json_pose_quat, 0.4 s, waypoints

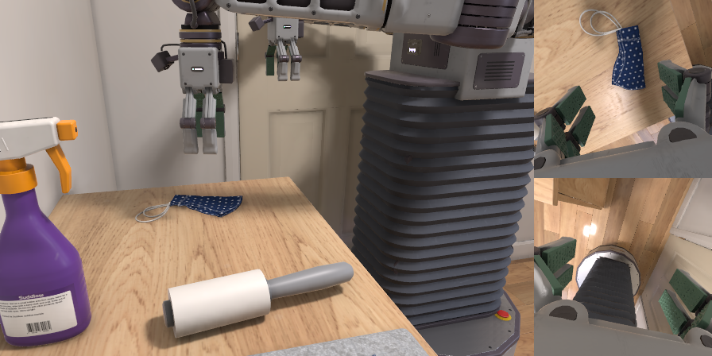R 507 15 990, 0 0 -100, 0 -100 0, 112. L 725 336 929, 0 0 -100, -25 -97 0, 93. Camera 772 983 1098, -21 -91 -35, -97 23 0
{"right": {"position": [0.507, 0.015, 0.990], "rotation": [0.001, 1.000, 0.000, -0.001], "gripper": 0.112}, "left": {"position": [0.725, 0.336, 0.929], "rotation": [0.002, 0.992, -0.124, 0.001], "gripper": 0.093}}

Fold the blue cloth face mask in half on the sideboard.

{"done": true}
